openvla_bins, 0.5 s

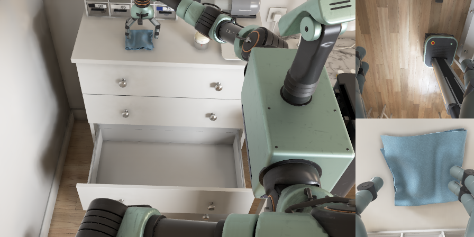R -142 -344 1603, -5 64 77, -100 -4 -3, 92, tips 0 -54 146, 12 56 146, -12 56 146. L -110 305 719, -4 64 77, 1 -77 64, 126, tips 0 75 145, 12 -74 147, -12 -74 147. Camera 2006, 4 -64 -77

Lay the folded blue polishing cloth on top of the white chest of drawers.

129 116 113 128 128 128 182 128 128 128 128 128 128 128 127 128 128 128 128 128 128 128 255 128 128 128 128 128 128 128 128 128
